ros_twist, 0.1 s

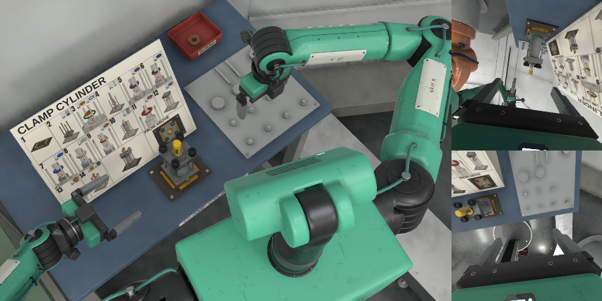R 453 -193 274, 0 0 -100, 21 -98 0, 110. L 410 196 185, 26 -94 -21, 96 26 0, 110. Base. Camera -90 230 1436, 36 -22 -91, -46 -89 4

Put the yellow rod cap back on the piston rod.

finished: true
